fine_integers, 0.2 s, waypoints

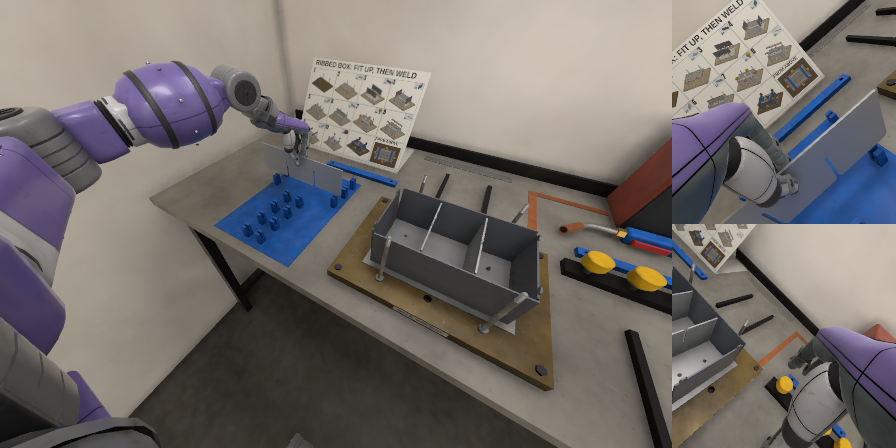R 490 -251 251, 0 0 -100, 96 30 0, 72, tips 15 -12 123, 16 105 124, 6 44 74, -10 40 66. L 592 409 116, 5 -1 -100, -98 19 -5, 0, tips 17 -39 124, 21 -52 126, 5 -50 124, -13 -46 121. Base. Camera 173 42 431, 60 36 -71, 52 -85 0
48982,-25063,25138,18624,25284,5,7152,1526,-1206,12307,1551,10529,12388,595,4363,7441,-980,4043,6608,59248,40902,11597,-19777,23987,-696,0,1660,-3928,12392,2128,-5192,12609,538,-4984,12393,-1257,-4625,12112,0,0,0

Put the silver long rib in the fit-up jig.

48942,-25120,25106,18626,25285,5,7098,1557,-1129,12331,1555,10528,12394,597,4362,7433,-979,4048,6608,59118,39769,16597,-19768,23994,-712,0,1960,-7360,10519,1853,-2798,11389,512,-4235,11964,-1153,-4215,11899,3,1,0
